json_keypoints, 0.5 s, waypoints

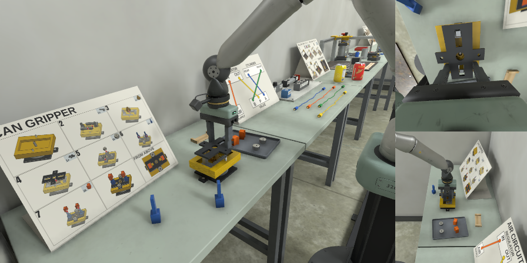R 296 -449 897, 0 0 -100, 0 -100 0, 56. Camera 804 -42 1229, -65 -64 -41, -67 73 -8
{"arm": {"points": [295.7, -449.1, 1017.0, 296.2, -411.1, 897.1, 295.9, -486.7, 896.9]}}

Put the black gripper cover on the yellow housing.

{"arm": {"points": [296.0, -449.3, 998.8, 296.7, -416.5, 878.8, 296.4, -481.9, 878.8]}}
